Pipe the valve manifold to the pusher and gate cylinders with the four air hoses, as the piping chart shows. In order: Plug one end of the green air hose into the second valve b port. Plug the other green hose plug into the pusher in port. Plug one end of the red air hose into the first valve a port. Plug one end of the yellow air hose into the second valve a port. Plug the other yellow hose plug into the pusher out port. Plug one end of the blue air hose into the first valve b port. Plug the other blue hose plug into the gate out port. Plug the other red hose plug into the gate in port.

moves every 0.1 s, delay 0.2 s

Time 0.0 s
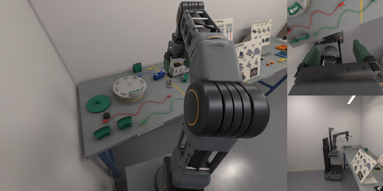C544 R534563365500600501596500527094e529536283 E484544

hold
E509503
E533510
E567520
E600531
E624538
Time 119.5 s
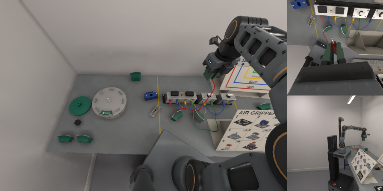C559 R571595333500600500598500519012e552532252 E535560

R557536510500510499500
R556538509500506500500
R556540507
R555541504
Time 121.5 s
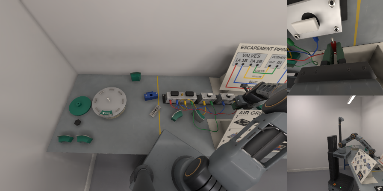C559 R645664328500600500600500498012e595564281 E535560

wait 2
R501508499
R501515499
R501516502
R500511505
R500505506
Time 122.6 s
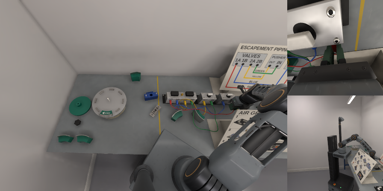C559 R645670330500600500600500499012e597568283 E535560

R500500507
hold
hold
hold
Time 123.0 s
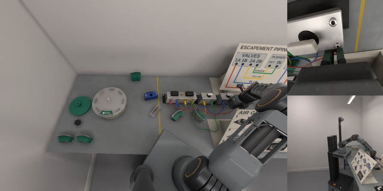C559 R645670332500600500600500498012e597570285 E535560

hold
R501500506
R501500510
R501500513
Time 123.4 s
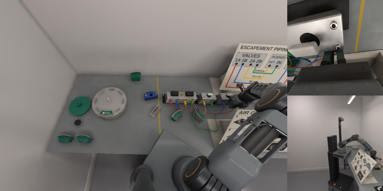C559 R645670333500600500600500498012e597570285 E535560

R501500514
R501500511
R501500509
R501500506
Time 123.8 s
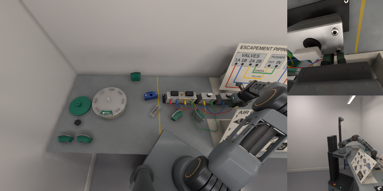C559 R645670335499600499600501499012e597572287 E535560

R500500502
R500500500
R500500499
R501500499
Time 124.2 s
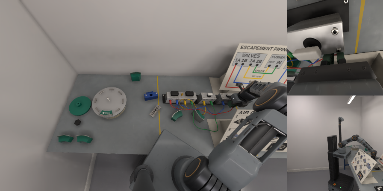C559 R645670334500600500600500498012e596571286 E535560

R500500499
hold
R500500499
hold
R501500500
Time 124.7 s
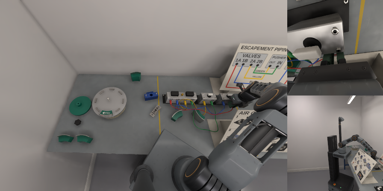C559 R645670334500600500600500498012e596571285 E535560

R501500502500500500512
hold
R501500502
R500500502
hold
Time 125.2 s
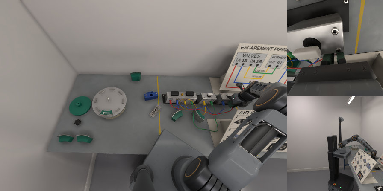C559 R646670334500600500600500499012e597571286 E535560

hold
R501498500500500500516
R501490498
R500480497
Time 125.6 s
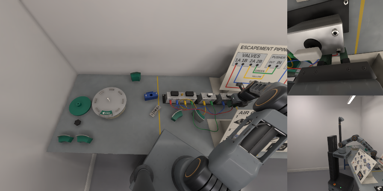C559 R645670334500600500600500498024e597571286 E535560

R499467499
R500458503
R500452509
R501452514
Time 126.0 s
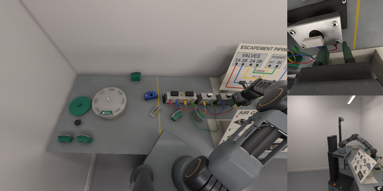C559 R645662334500600500600500498040e595566283 E535560

R501454517
R501458517
R500468514
R500479509
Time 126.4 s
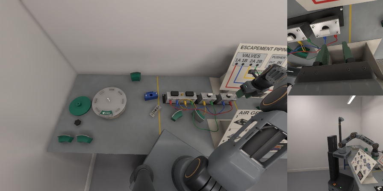C559 R646641339500600500600500498040e591561282 E535560

R500490504
R500496501
hold
hold
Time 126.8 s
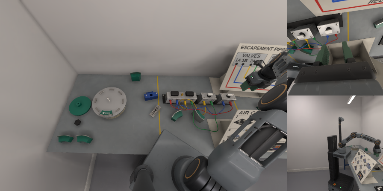C559 R646631343500600500600500498040e590561283 E535560

hold
hold
hold
hold
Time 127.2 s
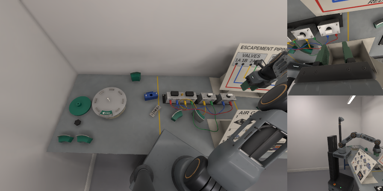C559 R645631343500600500600500498040e590561283 E535560

hold
hold
hold
hold
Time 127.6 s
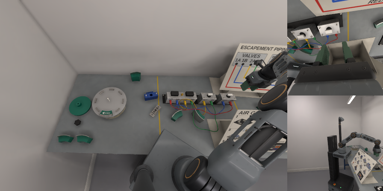C559 R645631343500600500600500498040e590561283 E535560

done
